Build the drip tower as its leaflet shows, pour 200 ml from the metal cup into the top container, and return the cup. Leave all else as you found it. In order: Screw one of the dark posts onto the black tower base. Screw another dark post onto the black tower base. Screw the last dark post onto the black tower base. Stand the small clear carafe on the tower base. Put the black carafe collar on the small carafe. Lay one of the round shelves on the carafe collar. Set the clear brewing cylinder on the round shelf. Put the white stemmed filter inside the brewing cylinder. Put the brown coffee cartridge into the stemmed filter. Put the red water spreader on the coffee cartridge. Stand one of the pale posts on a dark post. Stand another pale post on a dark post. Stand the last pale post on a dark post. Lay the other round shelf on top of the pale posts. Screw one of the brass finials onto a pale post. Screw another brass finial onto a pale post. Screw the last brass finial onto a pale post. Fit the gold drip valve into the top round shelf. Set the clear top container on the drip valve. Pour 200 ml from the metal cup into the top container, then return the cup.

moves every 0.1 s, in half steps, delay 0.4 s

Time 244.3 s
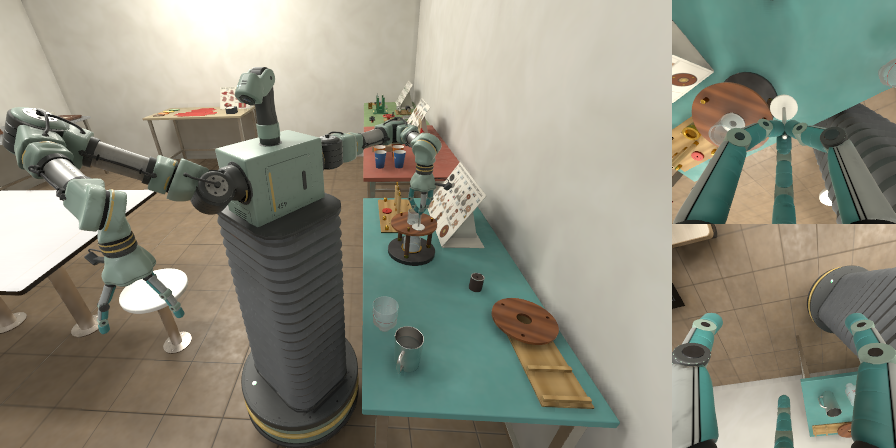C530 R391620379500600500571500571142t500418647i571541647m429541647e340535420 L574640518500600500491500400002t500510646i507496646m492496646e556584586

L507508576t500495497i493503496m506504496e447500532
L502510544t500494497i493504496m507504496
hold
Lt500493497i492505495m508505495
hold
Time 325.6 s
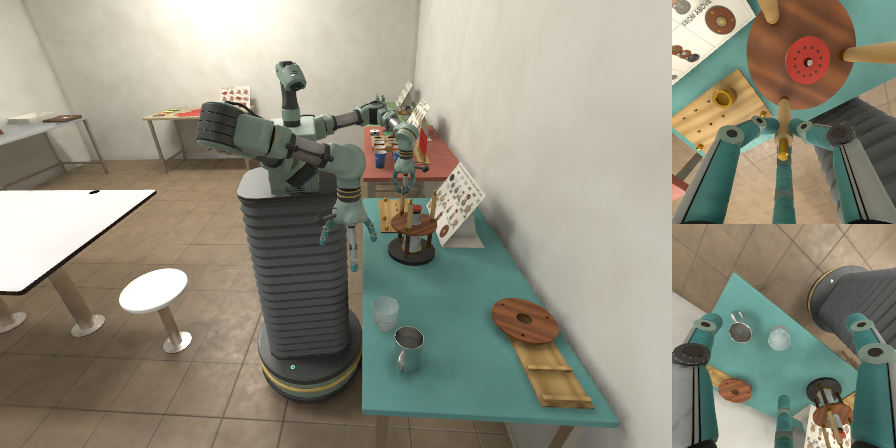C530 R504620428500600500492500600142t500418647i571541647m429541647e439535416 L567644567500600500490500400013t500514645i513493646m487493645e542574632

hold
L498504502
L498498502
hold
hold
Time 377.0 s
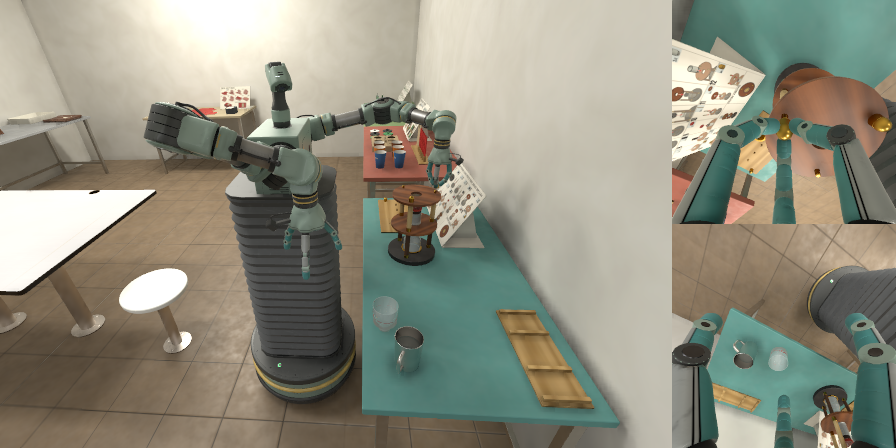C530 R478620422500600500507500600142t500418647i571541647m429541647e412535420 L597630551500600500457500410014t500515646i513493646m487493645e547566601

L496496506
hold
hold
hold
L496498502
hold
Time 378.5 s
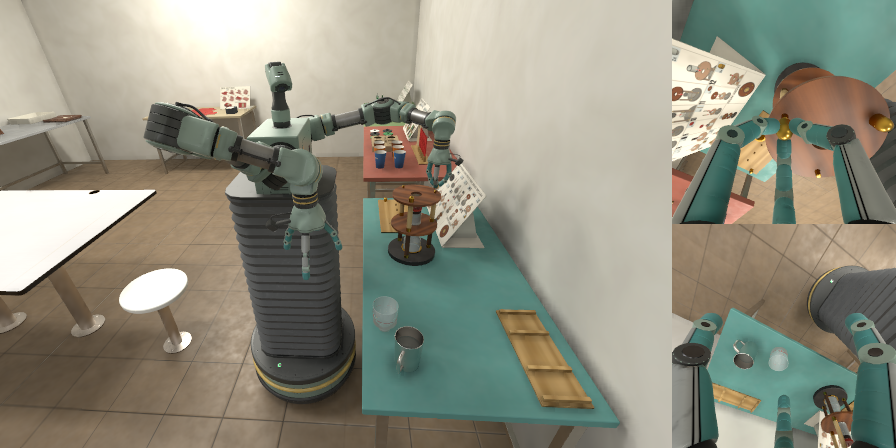C530 R478620421500600500507500600142t500418647i571541647m429541647e412535420 L597630552500600500457500410014t500515646i513493646m487493645e547567601

L496508502
L496510502
L496510504
L498510504
L498510504
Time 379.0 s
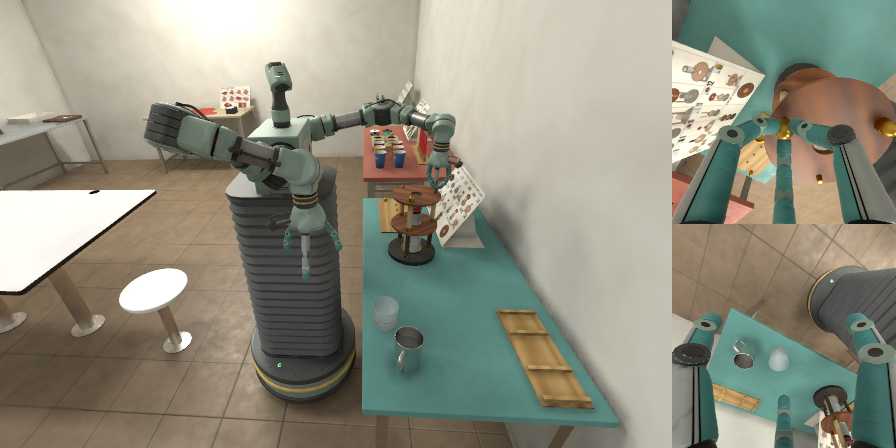C530 R478620421500600500507500600142t500418647i571541647m429541647e412535420 L597633551500600500457500410014t500515646i513493646m487493645e547568601

L498512502m514510491
L498512502t500486493i485510491m515511491
L498516502t500484492i482511489m517512489
L498516502t500482490i480513486m520513486
Lt500481489i479514485m521514485
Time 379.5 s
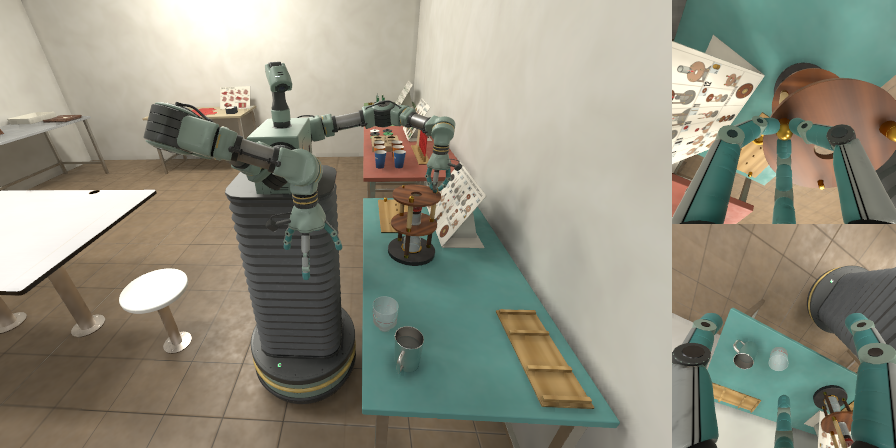C530 R478620421500600500507500600142t500418647i571541647m429541647e412535420 L597635552500600500457500410014t500515646i513493646m487493645e547570602

hold
Lt500481489i478514484m522514485
Lt500480488i477515483m523514484
Lt500479488i476515483m523515484
L498506504i476515482m524515483
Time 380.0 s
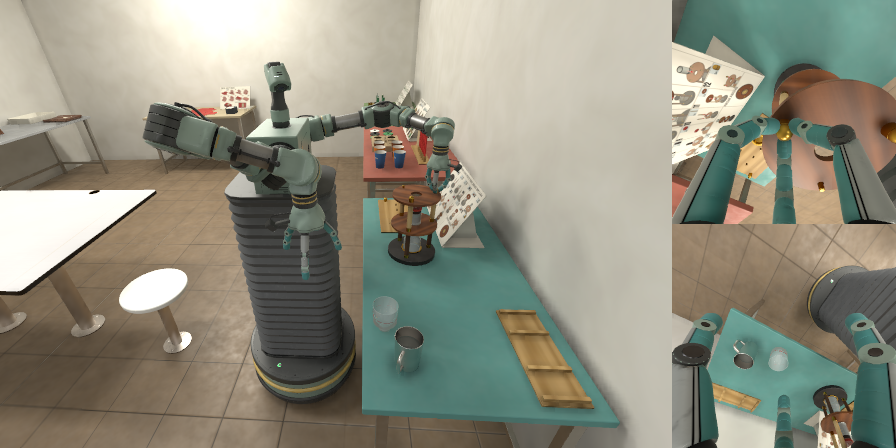C530 R478620421500600500507500600142t500418647i571541647m429541647e412535419 L597636551501600500457500410013t500515646i513493645m487493645e547570602

L498494504i475515482
L498486502
hold
L496488502t500481489i478514484m521514485
Lt500483491i481512487m518512488
Lt500484491i482512488m517511489
Lt500482490i479513486m520513487
Lt500480489i478514485m521513486
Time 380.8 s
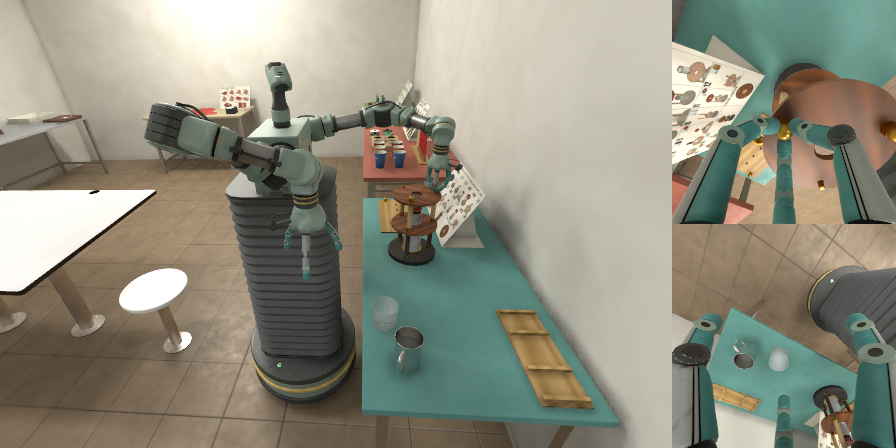C530 R478620421500600500507500600142t500418647i571541647m429541647e412535419 L597635551500600500457500410013t500515645i512494645m487493645e547570601

Lt500478487i476515482m523514483
hold
Lt500479488m523514484
Lt500484492i482512488m518511489
L498500502t500494498i493504497m506504497
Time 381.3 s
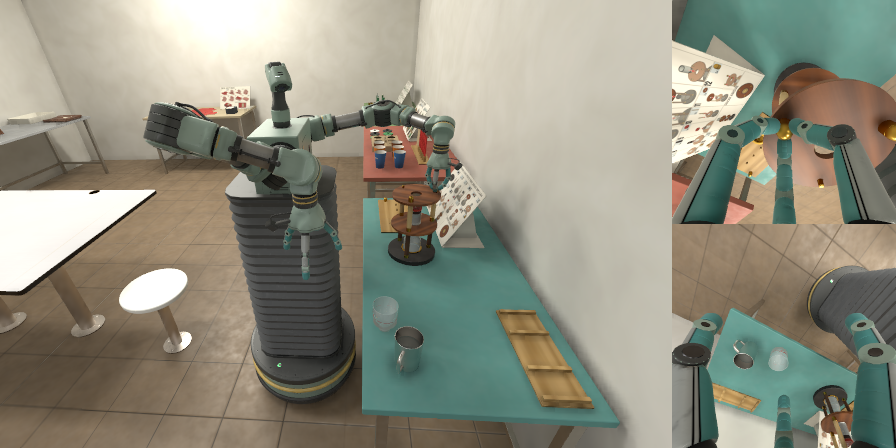C530 R478620421500600500507500600142t500418647i571541647m429541647e412535420 L597635552500600500457500410013t500515645i513494646m487493645e547569602

L498504502t500501500i501500500m499500500
L498506502t500502500i502499500m498499500
Lt500503499i503498499m498498499
Lt500504499i503498499m497498499
Lt500507500i507495500m494496501
Lt500505501i506496501
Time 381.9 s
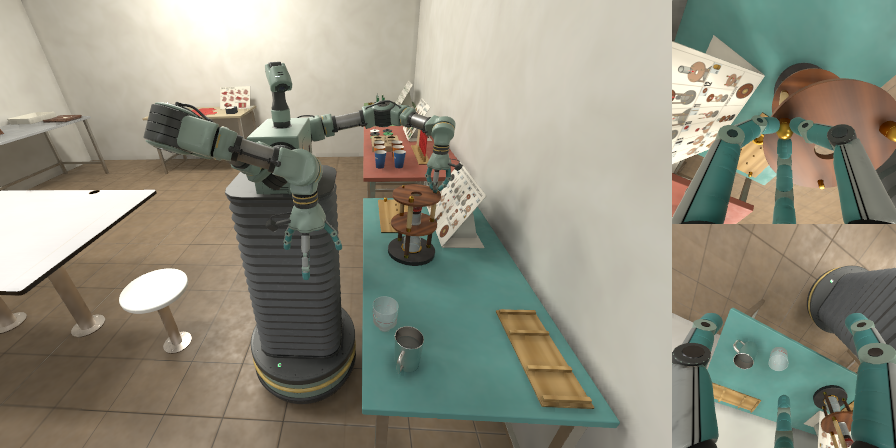C530 R478620421500600500507500600142t500418647i571541647m429541647e412535420 L597635551500600500457500410016t500517646i514493646m486493645e547569602

hold
Lt500501501
hold
L496488502t500501500i501499500m499499501
L496472502
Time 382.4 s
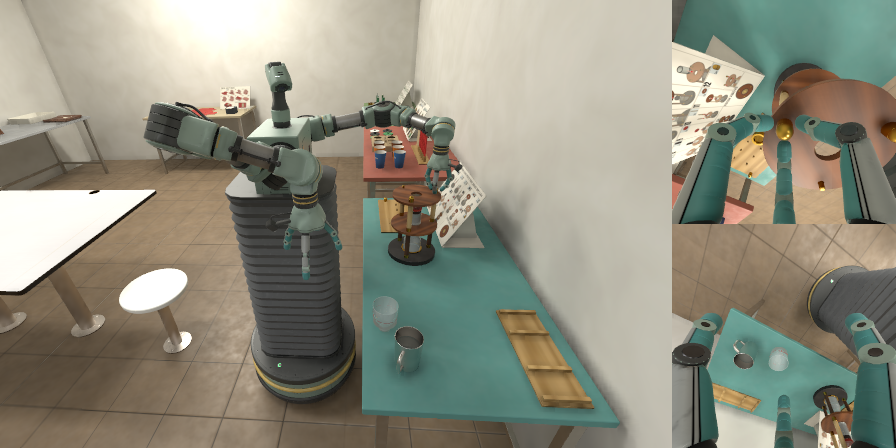C530 R478620421500600500507500600142t500418647i571541647m429541647e412535420 L597636551500600500457500410031t500524646i520489646m480489646e547570602

L494458508
L493454518
L484460543500498500500
L475468573
L466480603500496500500
L460490623500496500500
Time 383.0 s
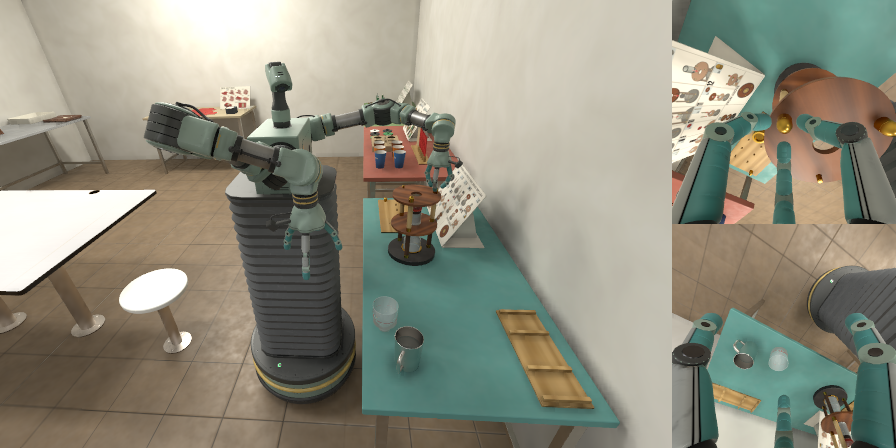C530 R478620421500600500507500600142t500418647i571541647m429541647e412535420 L597633552500600500457500410034t500525647i522488646m478488647e547568602

L459500634500494500500
L457506636
L459512634500496502500
L459520632500496502500
L462532627500494502500
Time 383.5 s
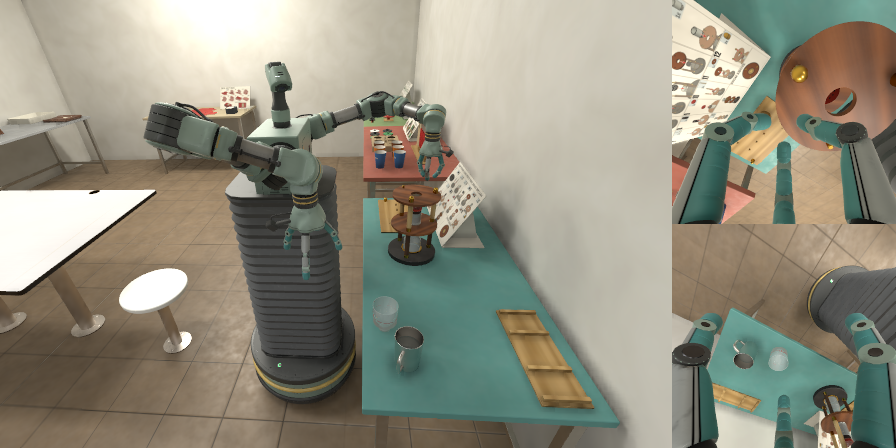C530 R478620422500600500507500600142t500418647i571541647m429541647e412535420 L591627569501600500459500409035t500525647i522487646m478488647e543563618

L466546625
L470562619500494500500
L474576613
L478588607500496500500
L480592603500496500500
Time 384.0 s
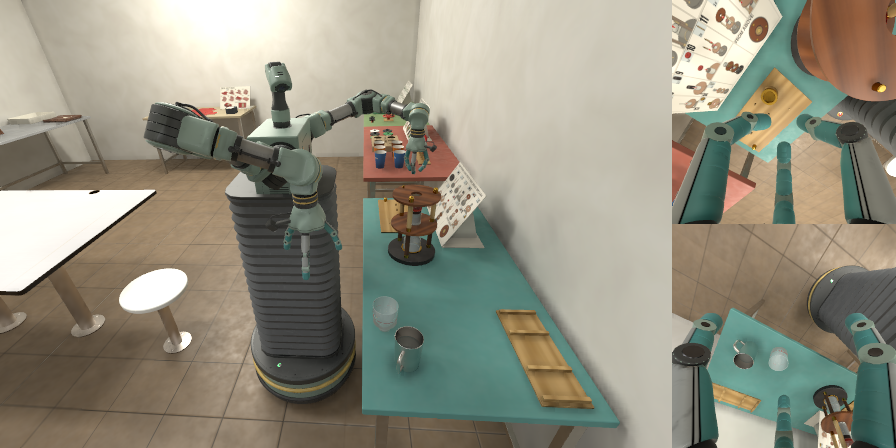C530 R478620421500600500507500600142t500418647i571541647m429541647e412535419 L584630594500600500461500408035t500525646i522487646m478488647e533564643

L480594601500494500500
L480592601
L480590603500496500500
L478586605500496500500
L476584607500494500500
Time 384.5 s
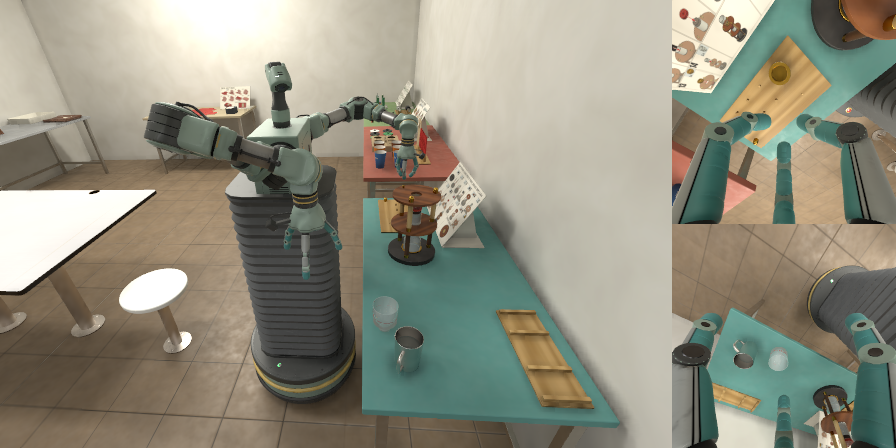C530 R478620422500600500507500600142t500418647i571541647m429541647e412535419 L579648619500600500465500406035t500525646i522487646m478488647e523574658

L476582607
L476580609502496500500
L476580609502496500500
L474580609502494498500
L474580609500494498500
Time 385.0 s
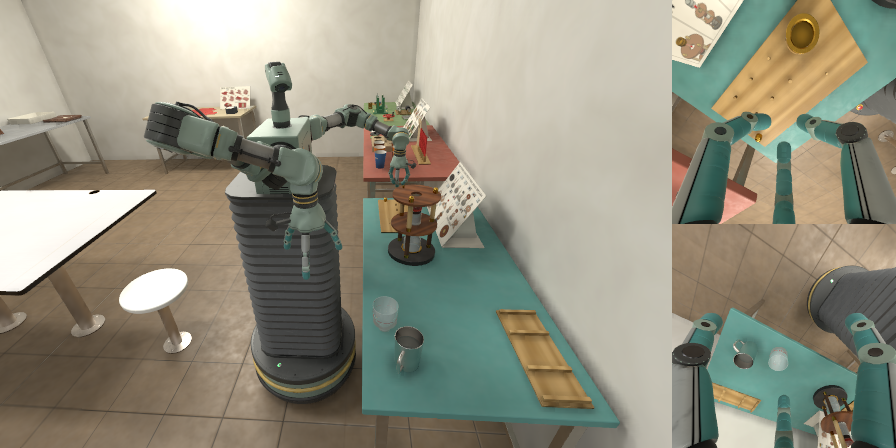C530 R478620422500600500507500600142t500418647i571541647m429541647e412535419 L574667641500600499468499405035t500525646i522487646m478488647e514584667

L474580607
L476578603500496500500
L477572587
L482560565
L489540540
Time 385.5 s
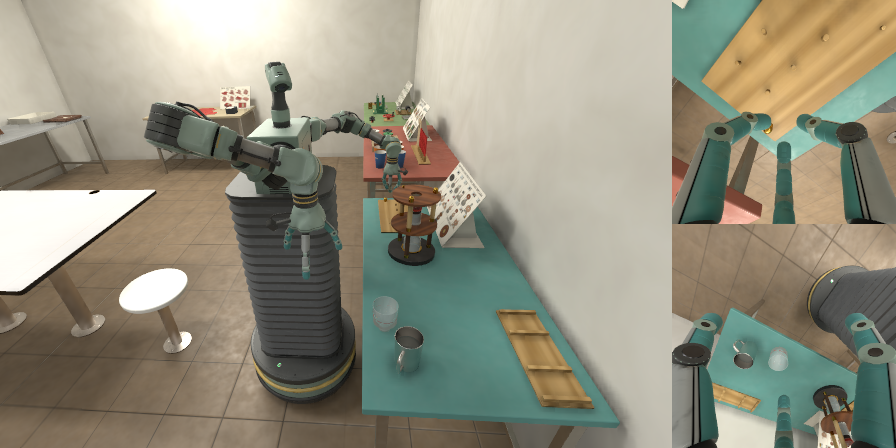C530 R478620422500600500507500600142t500418647i571541647m429541647e412535419 L570683662500600500471500404035t500525646i522487646m478488647e508592671

L495520520
hold
hold
hold
hold
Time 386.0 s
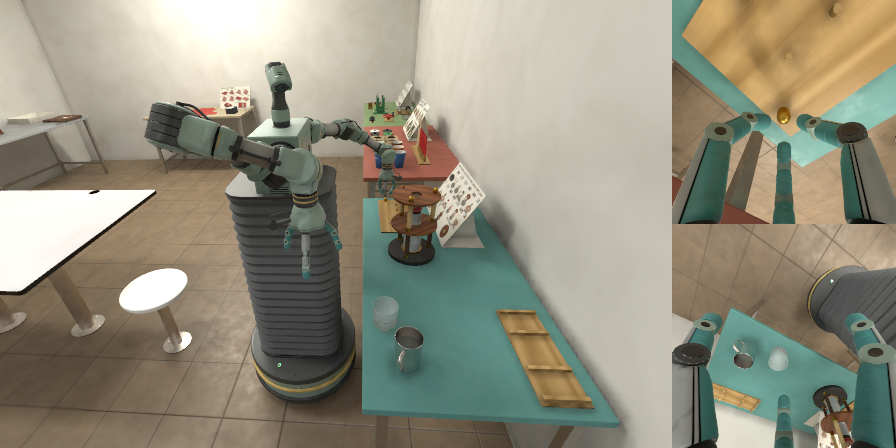C530 R478620422500600500507500600142t500418647i571541647m429541647e412535419 L566698679499600500473499404035t500525646i522487646m478488647e507601670

hold
L498496498
L500496496
hold
hold
L498498498
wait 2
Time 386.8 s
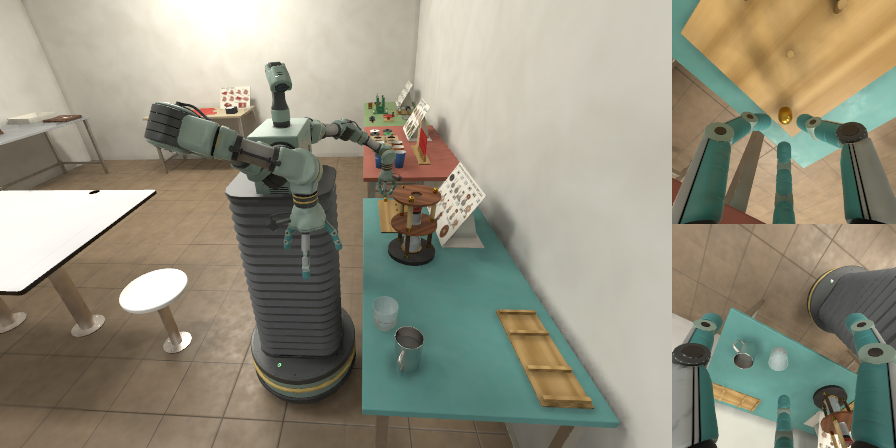C530 R478620422500600500507500600142t500418647i571541647m429541647e412535419 L566699679500600500473500404035t500525646i522487646m478488647e507602670

L496510498
L496522498
L496530498
L498532498
L498528498
L498524498
hold
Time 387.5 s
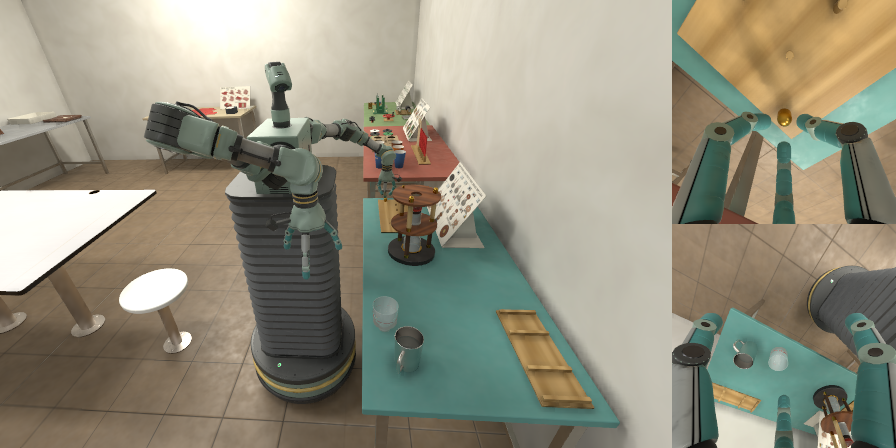C530 R478620422500600500507500600142t500418647i571541647m429541647e412535419 L566701679500600500473500404035t500525646i522487646m478488647e508603669

L498504500
hold
hold
Lt500492500i493504500m508504500
Lt500496500i497501500m503502499
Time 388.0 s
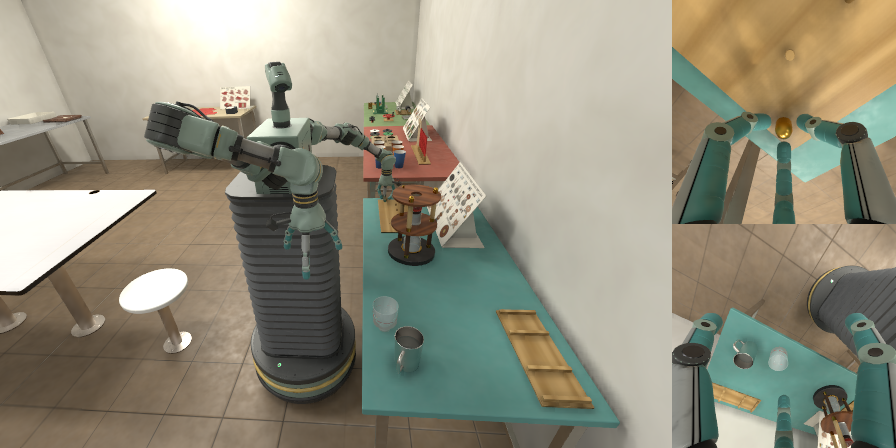C530 R478620422500600500507500600142t500418647i571541647m429541647e412535419 L565707679500600500473500404035t500525646i522487646m478488647e509607667

Lt500490496i488507495m513508494
Lt500495500i496502500m505503500
Lt500497501m502501501
Lt500501500i499500500m500500501
Lt500492495i487507493m513507492
Lt500483489i477513484m523513483
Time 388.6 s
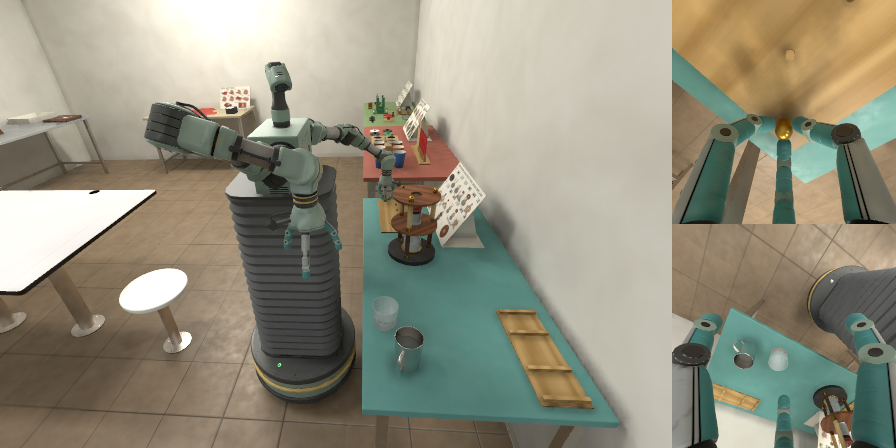C530 R478620422500600500507500600142t500418647i571541647m429541647e412535419 L565707679500600500473500404023t500519646i517490646m484491646e509607667

Lt500481489i476514482m524514481
Lm523513483
Li478513484m522512484
Lt500484491i481511487m519510487
Lt500484491i480512486m520511485
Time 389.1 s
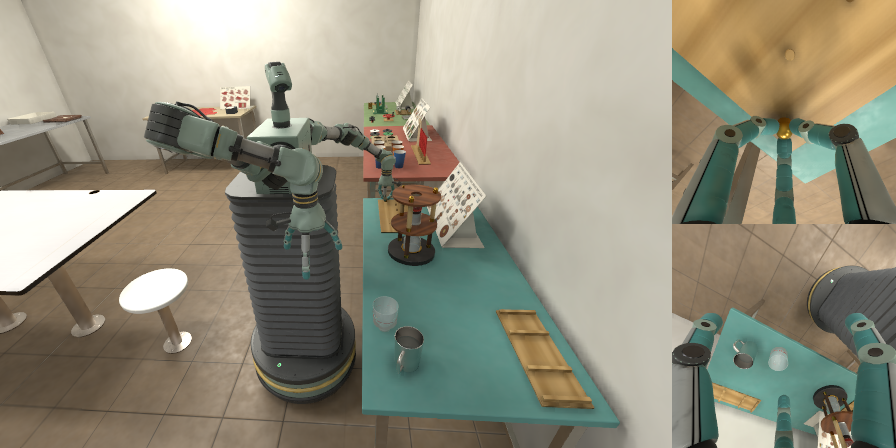C530 R478620422500600500507500600142t500418647i571541647m429541647e412535419 L565707679500600500473500404014t500516644i513493645m488494644e509607667

Lt500483491i480513485m521512485
L498498498
L498484498
L498464496
L497438482
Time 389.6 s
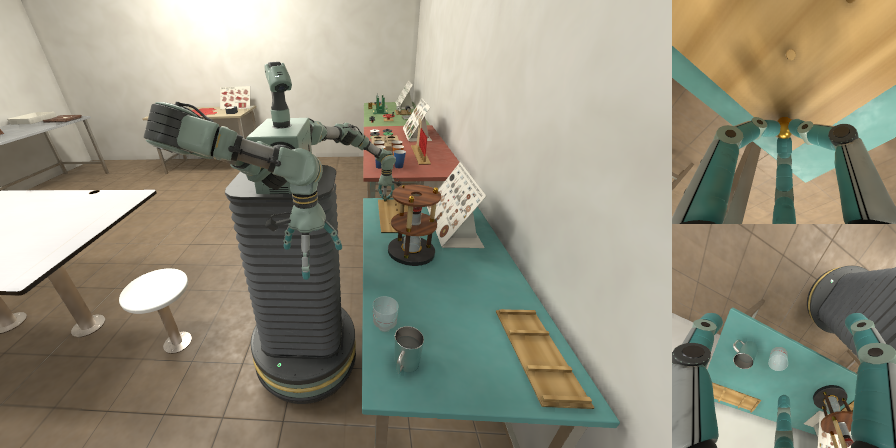C530 R478620422500600500507500600142t500418647i571541647m429541647e412535419 L566706679500600500473500404010t500515644i511493643m489495643e509607667

L499418464t500482489i479512484m522511484
L498406438
L499400420
L497398408
L499398404
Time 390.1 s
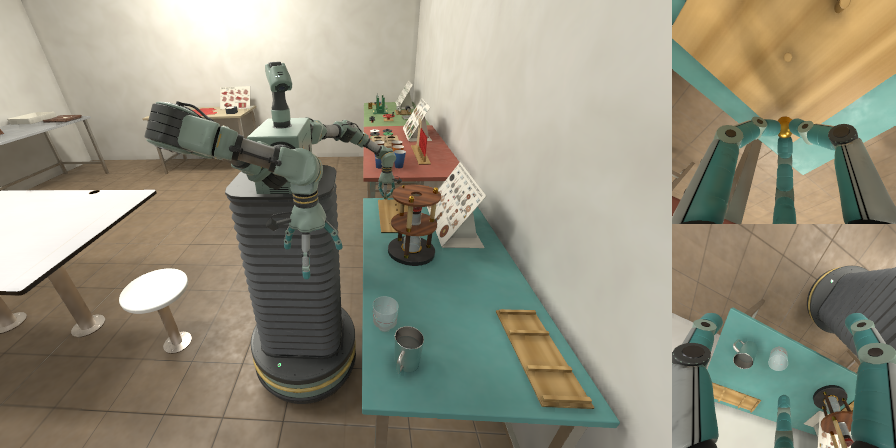C530 R478620422500600500507500600142t500418647i571541647m429541647e412535419 L566701678500600500473500404011t500515645i511494643m489495643e508604669

L497398402
L495398404e506454500
L493396406e508454500
L491394410e510454494
L487394410e512454492
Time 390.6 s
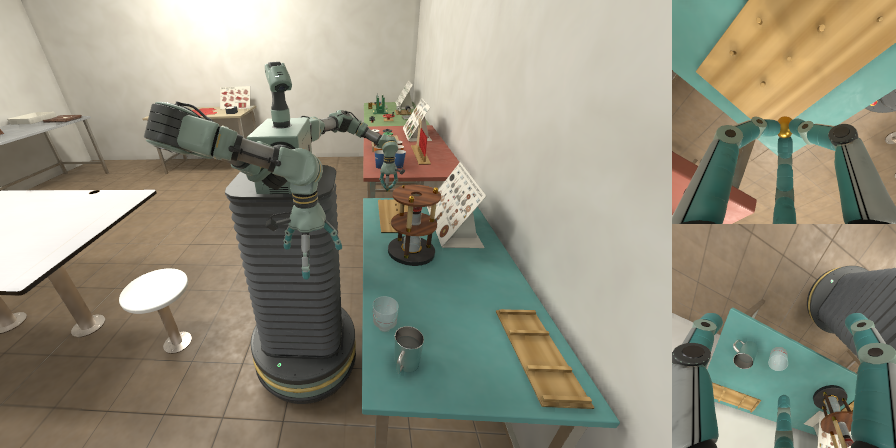C530 R478620422500600500507500600142t500418647i571541647m429541647e412535419 L566680660500600500473500404011t500515644i511493643m489495643e504592674

L487394410
L489402402
L492412394
L496426384
L500436378
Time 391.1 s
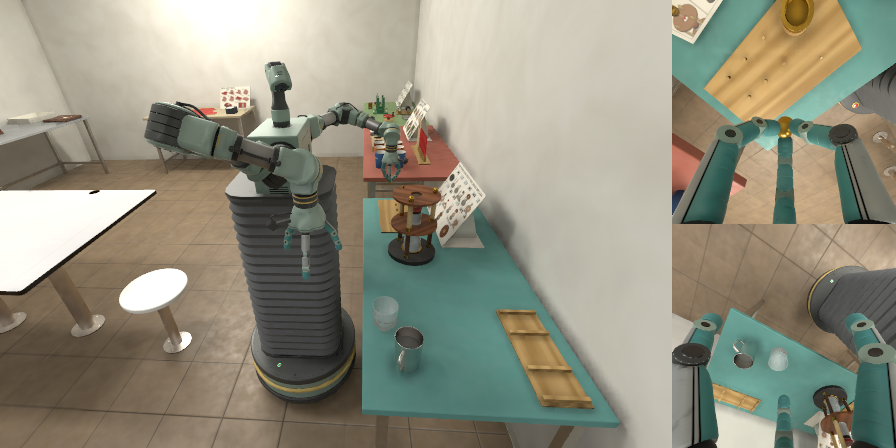C530 R478620422500600500507500600142t500418647i571541647m429541647e412535419 L565661643500600500473500404011t500515644i511493643m489495643e504582674

L502444374500500500500
L503448372i479512485m523510484
L503452370
L503454370
L505456370
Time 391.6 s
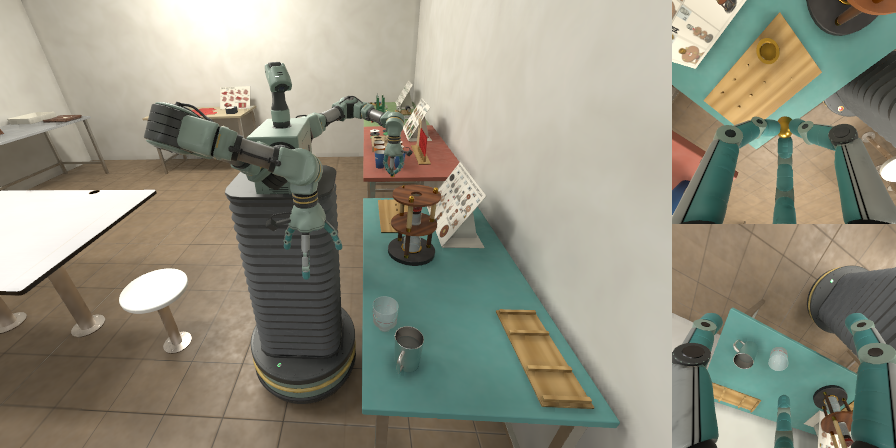C530 R478620422500600500507500600142t500418647i571541647m429541647e412535419 L564642618500600500473500404011t500515644i511493643m489495643e512574667

L505458370
L507464372
L506470378
L504484400
L501494428
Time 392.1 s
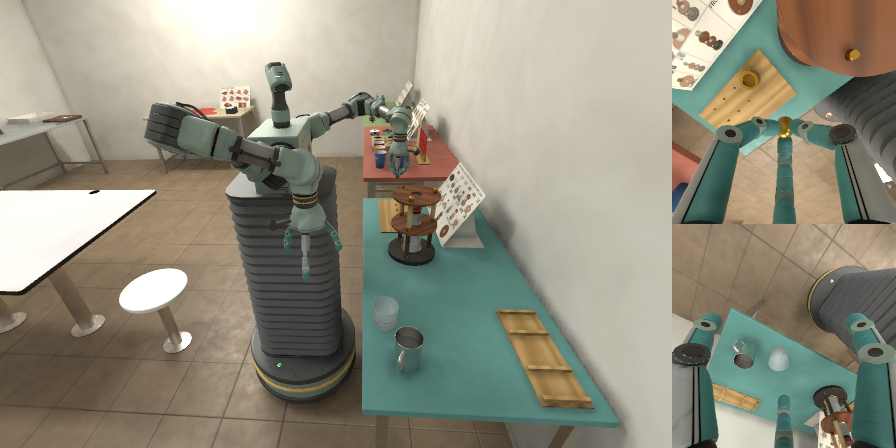C530 R478620422500600500507500600142t500418647i571541647m429541647e412535419 L565633591500600501473501404011t500515644i511493643m489495643e527568652

L501500462
hold
L498500498
hold
hold
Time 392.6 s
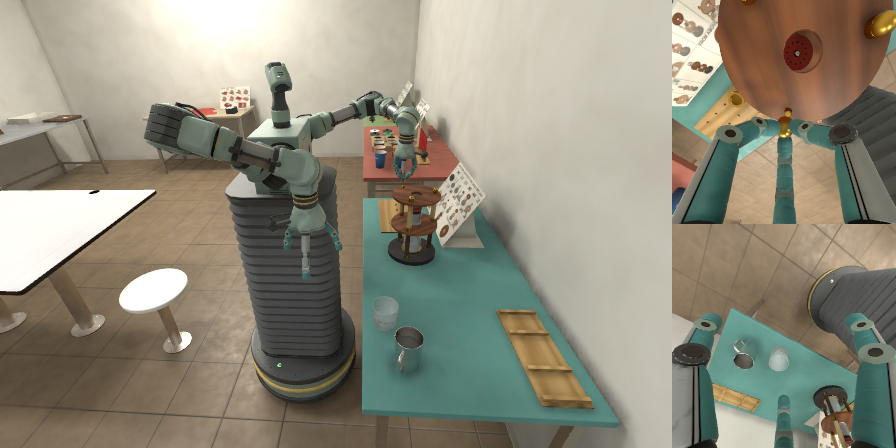C530 R478620421500600500507500600142t500418647i571541647m429541647e412535419 L567629568500600501473501404011t500515644i511493643m489495643e538565633

Lm523509485
hold
hold
L498498506
hold
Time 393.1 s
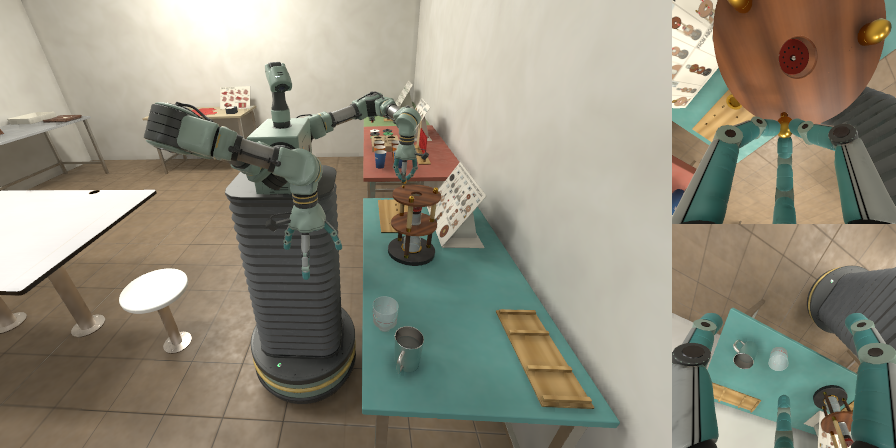C530 R478620421500600500507500600142t500418647i571541647m429541647e412535420 L567629567500600500473500404011t500515644i511493643m489495643e539565631

hold
hold
hold
L498500502
L498504502
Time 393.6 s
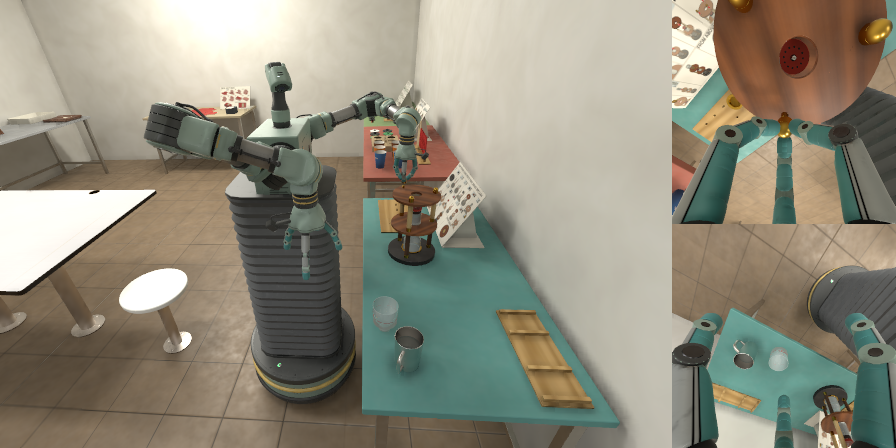C530 R478620421500600500507500600142t500418647i571541647m429541647e412535420 L567629567500600500473500404011t500515644i512493643m489494643e539565632

L496510502
L496512504
L496510504
L498508502
L498506502
L498508502
L498508502
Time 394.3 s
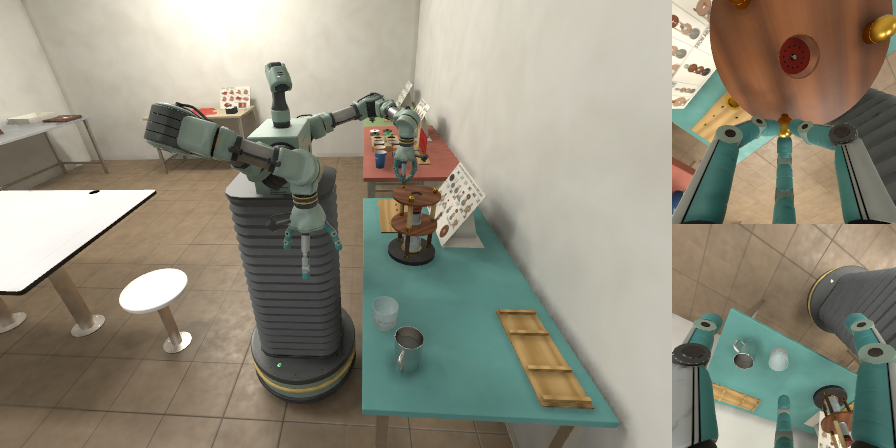C530 R478620421500600500507500600142t500418647i571541647m429541647e412535420 L567631567500600500473500404011t500515644i512493643m489494643e539566632

L498510502
L498510502
L498512502
L498512502
L496512502
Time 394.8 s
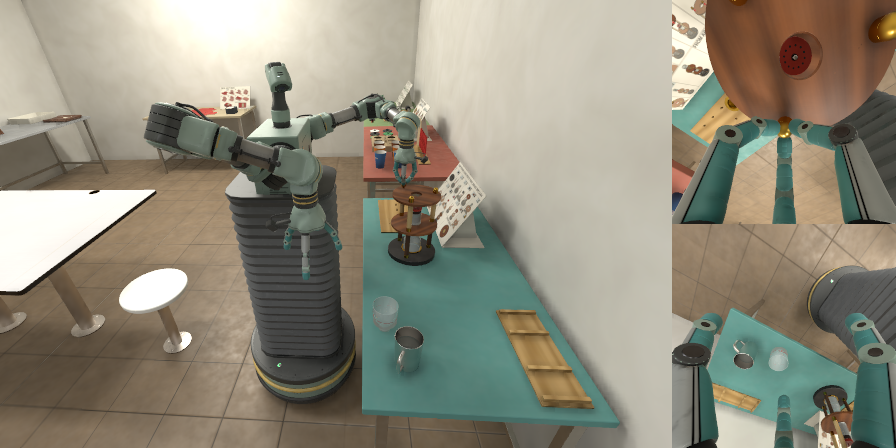C530 R478620421500600500507500600142t500418647i571541647m429541647e412535420 L567633568500600500473500404011t500515644i512493643m489494643e539567632

L496514502
L498516502
Lt500482489i478512485m523509484
hold
L498514504
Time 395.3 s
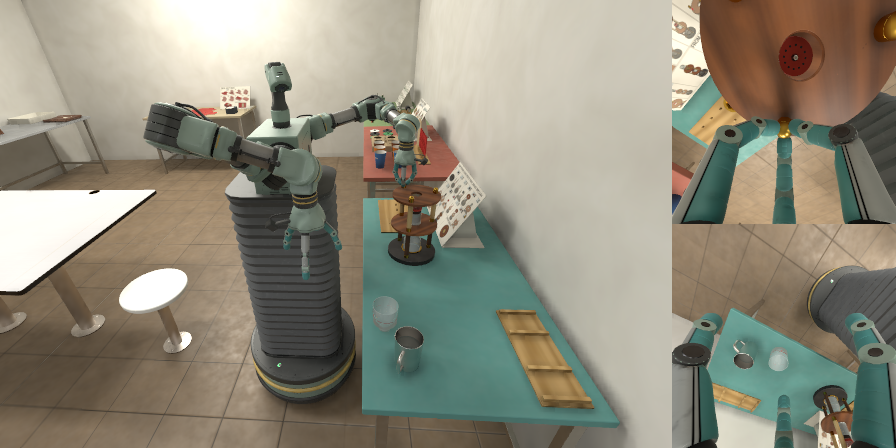C530 R478620421500600500507500600142t500418647i571541647m429541647e412535419 L567635567500600500473500404011t500515644i512493643m489494643e540569632

hold
hold
L498500504
L498490504
L498488504
L498488502
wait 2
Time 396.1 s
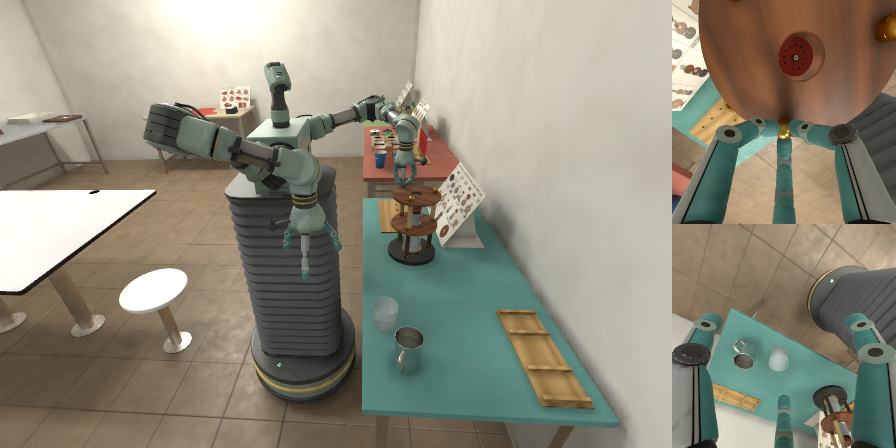C530 R478620421500600500507500600142t500418647i571541647m429541647e412535419 L567636567501600500473500404011t500514644i512493643m489494643e540569632

hold
hold
Li477511484m523509485
hold
hold
